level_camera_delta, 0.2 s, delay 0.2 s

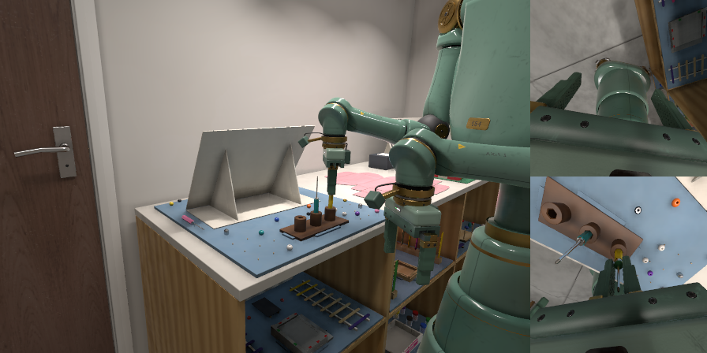R 189 234 848, 0 100 -1, 10 1 100, 13. L 272 294 546, 0 100 0, -10 0 100, 110. Base. Camera 1142, 0 23 97, 100 0 0

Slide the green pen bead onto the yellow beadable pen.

R500500500500500500513 L500500500 B500500500
